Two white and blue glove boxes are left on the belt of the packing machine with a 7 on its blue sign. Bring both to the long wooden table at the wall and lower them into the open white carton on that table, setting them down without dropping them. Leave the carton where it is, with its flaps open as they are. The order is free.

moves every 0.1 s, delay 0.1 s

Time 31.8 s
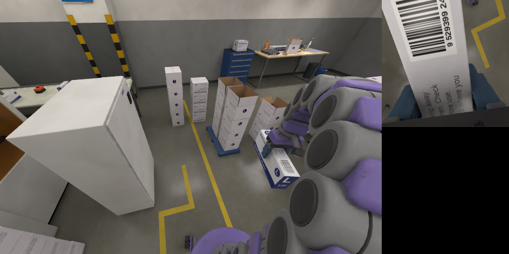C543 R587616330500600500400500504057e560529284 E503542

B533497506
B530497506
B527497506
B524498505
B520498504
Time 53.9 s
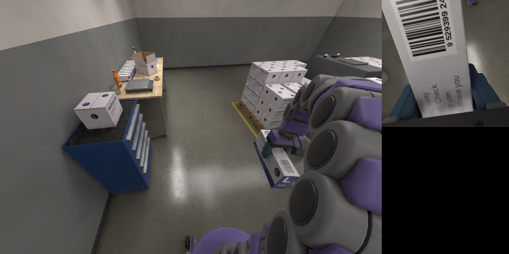C542 R587616330500600500400500504057e560529283 E503542

B558503505
B560503506
B562503506
B564503506
B565503506
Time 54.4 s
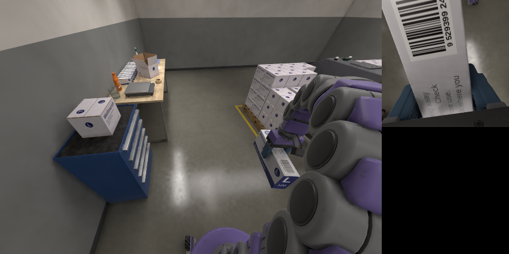C543 R587616330500600500400500504057e560529283 E503542

B567503506
B570503506
B571503506
B572503506
B573503507
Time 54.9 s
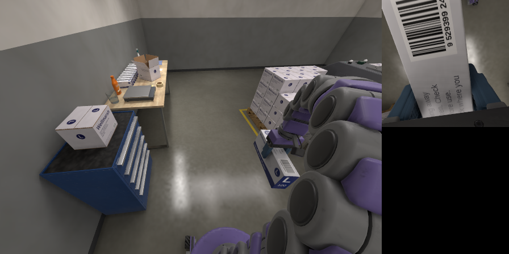C543 R587616330500600500400500504057e560529283 E503542

B574504507
B575504507
B576504507
B576503507
B576503507
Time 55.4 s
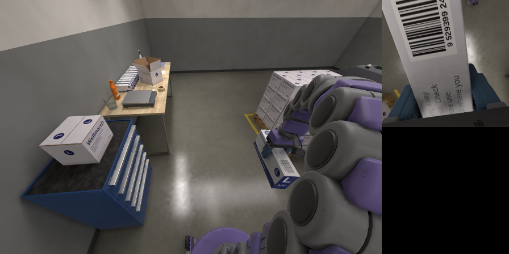C543 R587616330500600500400500504057e560529282 E503542

B576504507
B576504507
B576503507
B576503506
B576504506
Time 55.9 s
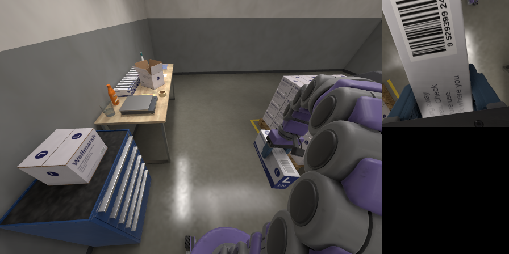C543 R587616330500600500400500504057e560529282 E503542

B575504507
B573503507
B573503507
B572504507
B570504506
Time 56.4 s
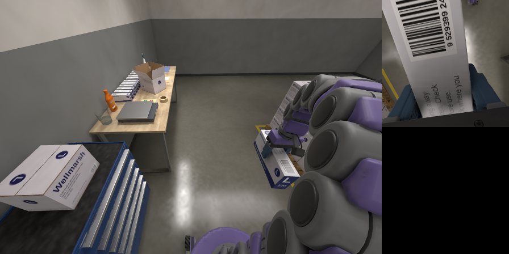C543 R587616330500600500400500504057e560529282 E503542

B569503506
B568503506
B566503506
B564503506
B562502506
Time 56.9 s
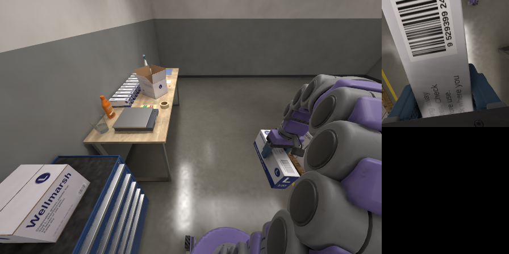C543 R587616330500600500400500504057e560529282 E503542

B560502505
B557503505
B554503505
B552503505
B549502504
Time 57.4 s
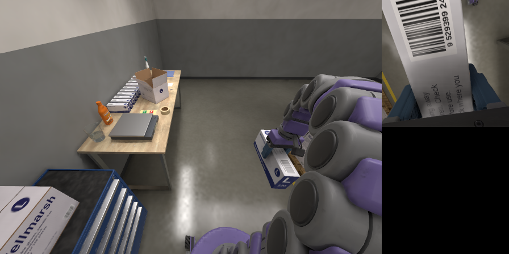C543 R587616330500600500400500504057e560529282 E503542

B547502504
B543502504
B540502504
B538501503
B534501503
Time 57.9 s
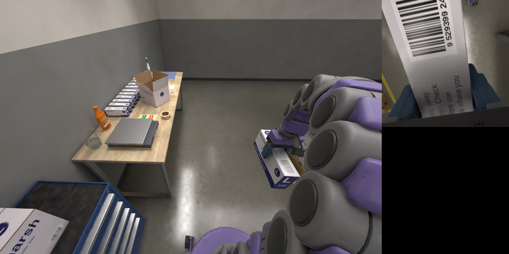C543 R587616330500600500400500504057e561529282 E503542

B531501503
B528501503
B525501502
B521501502
B517501502
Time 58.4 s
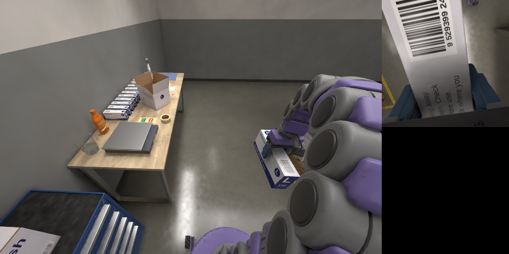C543 R587616330500600500400500504057e560529282 E503542

B514501501
B510501501
B507500501
hold
hold
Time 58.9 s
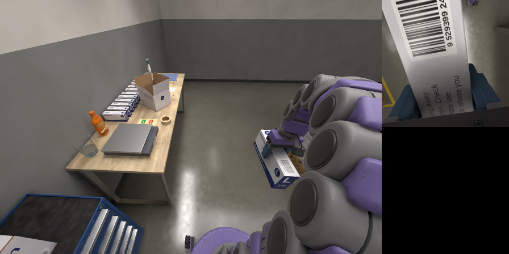C543 R587616330500600500400500504057e561529282 E503542

hold
hold
hold
hold
B502499501
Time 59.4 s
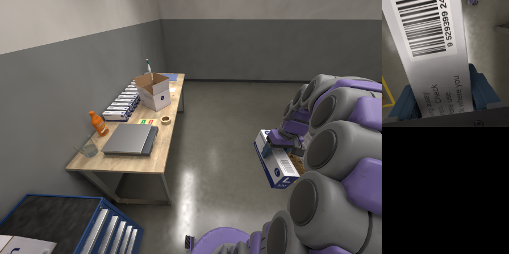C543 R587616330500600500400500504057e560529283 E503542

B505497503
B509495505
B512493508
B515491510
B518489511
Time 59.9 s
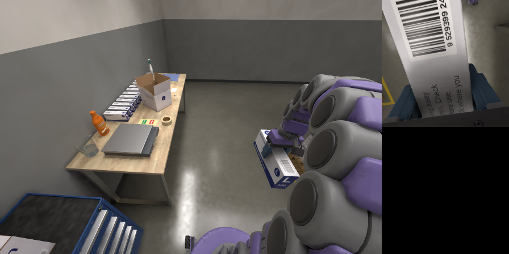C543 R587616330500600500400500504057e561529283 E503542

B521487513
B524485515
B527484517
B530482519
B533481520
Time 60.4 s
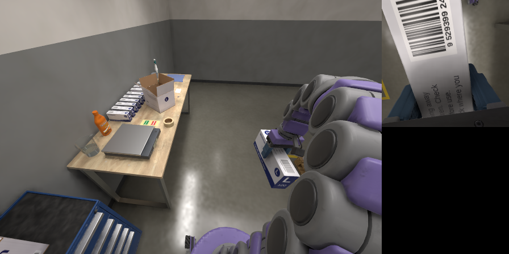C543 R587616330500600500400500504057e561529283 E503542

B536479522
B538478524
B541476526
B543475527
B546473529
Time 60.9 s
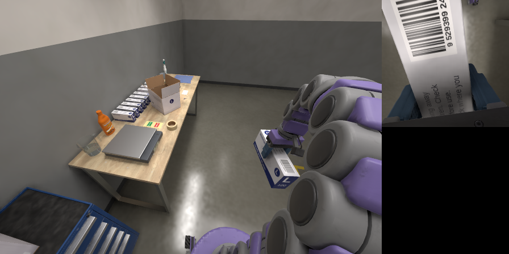C543 R587616330500600500400500504057e561529283 E503542

B548472530
B550471531
B553470533
B555468534
B556467535
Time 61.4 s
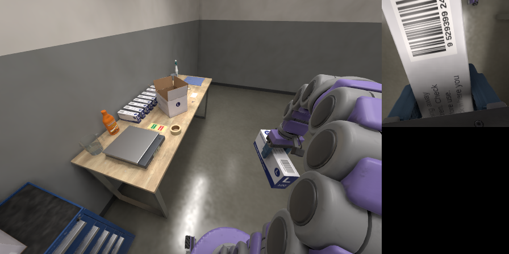C543 R587616330500600500400500504057e561529283 E503542

B558467536
B559466537
B561465538
B562465539
B563464539
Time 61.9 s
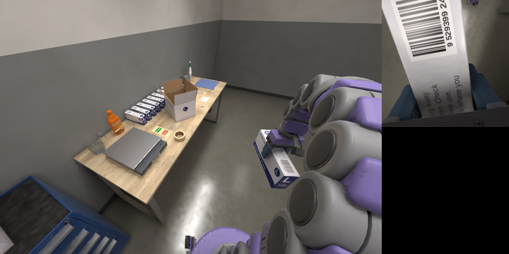C543 R587616330500600500400500504057e560529283 E503542

B564464540
B566463541
B566463541
B566462541
B566462541
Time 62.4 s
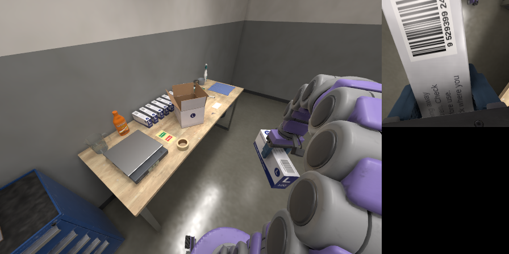C543 R587616330500600500400500504057e560529283 E503542

B567462541
B567463541
B566463541
B566462541
B565463541
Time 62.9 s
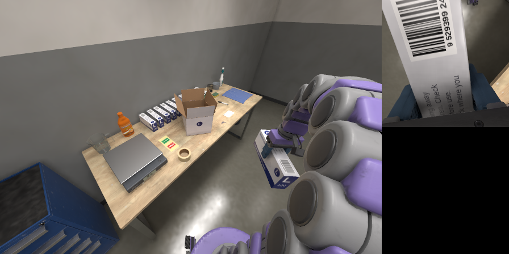C543 R587616330500600500400500504057e560529283 E503542

B565464540
B564464540
B563464539
B561465538
B560465538
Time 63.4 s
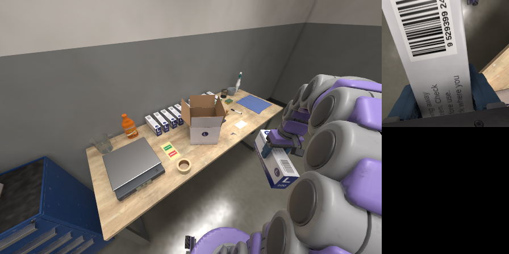C543 R587616330500600500400500504057e560529283 E503542

B559466537
B557468535
B556468534
B553469533
B552470533
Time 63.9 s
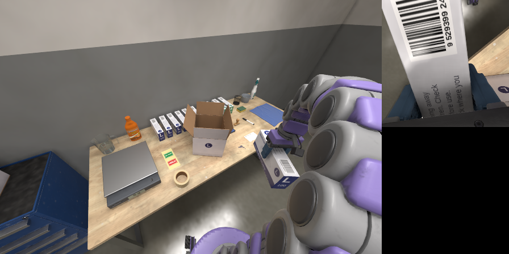C543 R586616330500600500400500504057e560529282 E503542

B550472531
B547473529
B545474528
B543475527
B539477525
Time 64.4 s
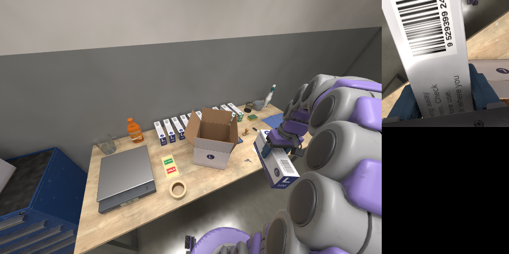C543 R586616330500600500400500504057e560529282 E503542

B537478523
B534480521
B531481520
B528483518
B526485516
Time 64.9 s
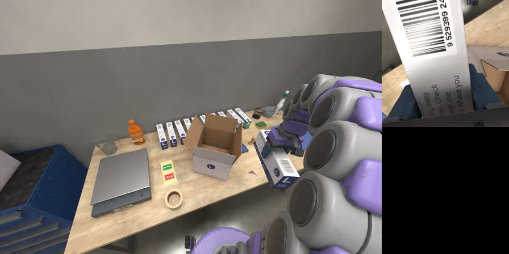C543 R587616330500600500400500504057e560529282 E503542

B523487514
B519488512
B516490510
B513492509
B510494507
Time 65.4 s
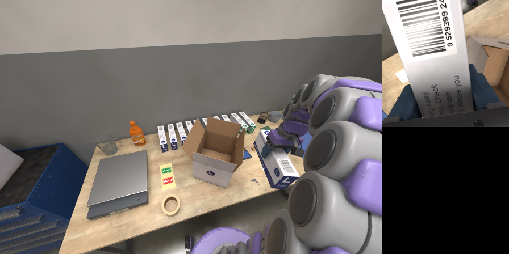C543 R586616330500600500400500504057e560529282 E503542

B507496504
hold
hold
hold
hold
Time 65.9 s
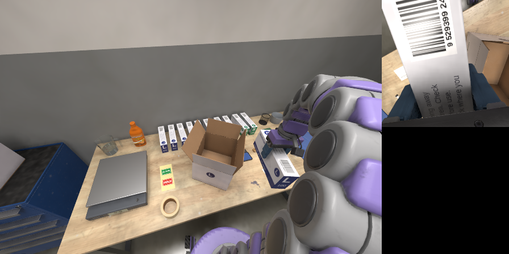C543 R586616330500600500400500504057e560529283 E503542

hold
hold
R482498514500503500500
R465498530500506500500
R457498538500506499500
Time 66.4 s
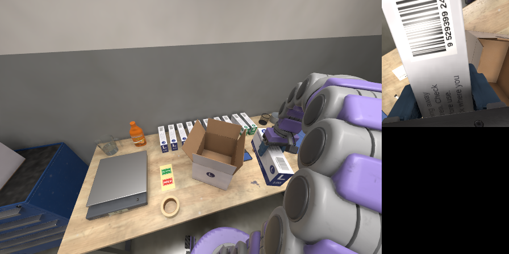C543 R580616336500600500400500508057e555530288 E503542

R457498537501506500500
R457498534501507500500
R458498535501507500500
R458498536501507501500
R459499536500507501500
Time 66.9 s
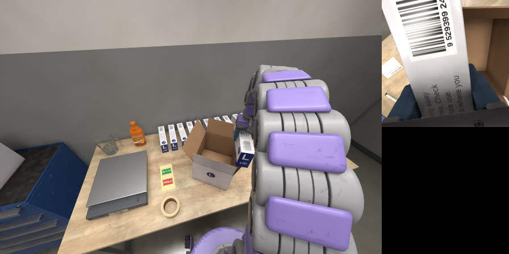C543 R557616356500600500402500521057e542534303 E503542

R460498536501506500500
R460501535501506500500
R460505534501507501500
R464514532501508501500
R474530523
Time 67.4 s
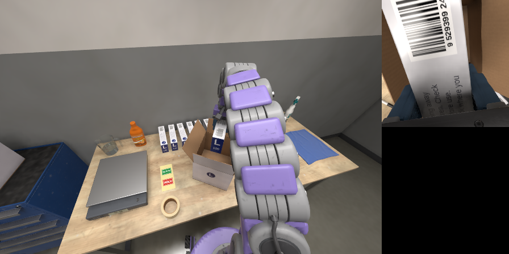C543 R536619375500600499406500533057e532542318 E503542

R485543513
R494549504
R500551500
R502551498
R502551497
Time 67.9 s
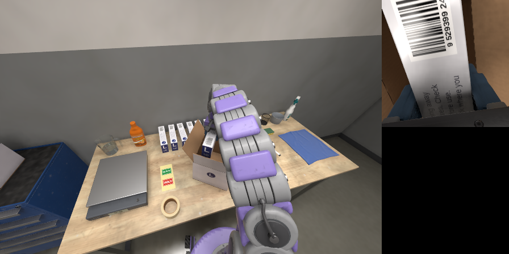C543 R531647379500600500406500534057e528555327 E503542

R501552498
R502553498
R502552498
R502551498
R502552497
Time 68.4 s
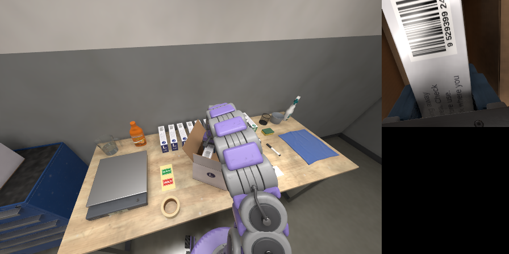C543 R531677379500600500406500534057e528572336 E503542

R502551498
R502546497
R502540498
R501530499
R501522499
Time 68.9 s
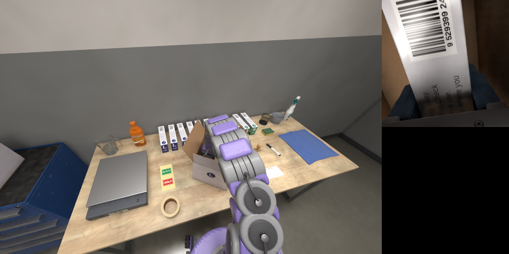C543 R531702379500600500406500534057e528589344 E503542

R502516498
R502511499
R501505499
R501500499
hold
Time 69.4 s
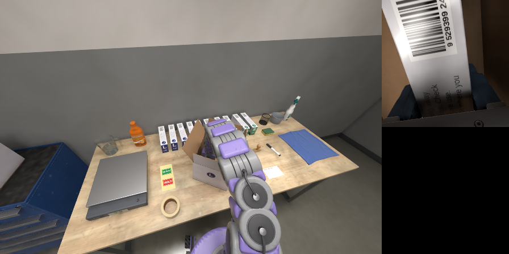C543 R531707379500600500406500534057e529594346 E503542

hold
R501500499500500500514
R501500499500500500512
hold
hold
R501492499
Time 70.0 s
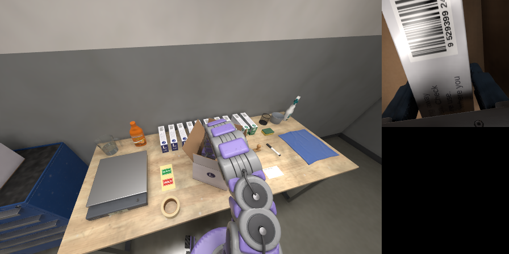C543 R531708379500600500406500534069e529594346 E503542

R501480499
R501467499
R501455499
R501448499
R501446499
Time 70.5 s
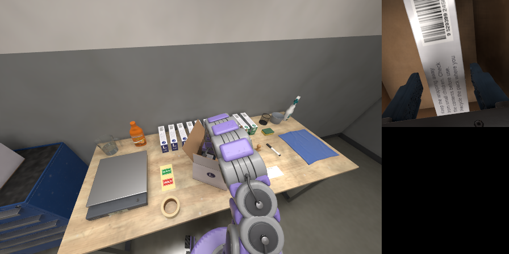C543 R531690379500600501406500534069e528580340 E503542

R501444499e497467483
R501444499
R501443499
R502444498
R502444499
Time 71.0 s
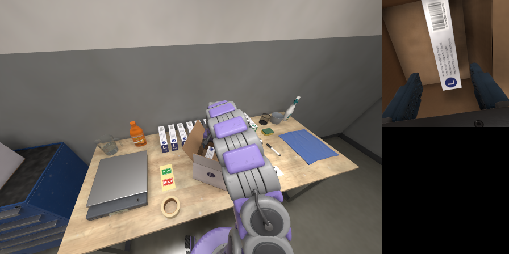C543 R531660379500600501406500534069e527562330 E503542

R501443499
R501444498
R502444499
R505446494500500500525
R512450485499499500500
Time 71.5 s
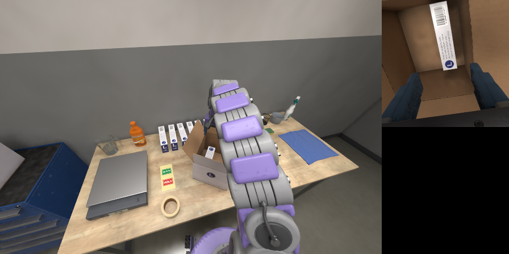C543 R532630378500600501406500534070e529547322 E503542

R520459474499496500500
R528475465499494500500
R532487457499493500500
R533493454499492500500
R534495455499492500500
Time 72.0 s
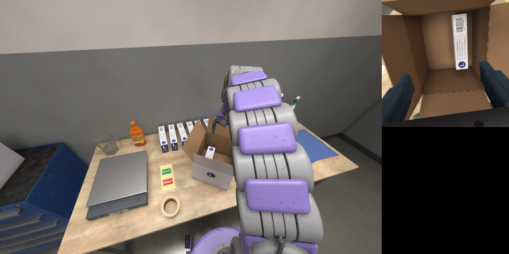C543 R546618360500600501403500523094e535535305 E503542

R535497454499492500500
R535496454499492500500
R534496454499492500500
R534497453499492499500e515492468
R534497453499493499500
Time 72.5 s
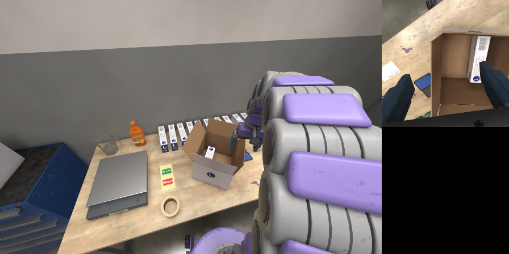C543 R564617337500600502400499509094e545529286 E503542

R526497463498495500500
R513498481499497500500
hold
hold
hold
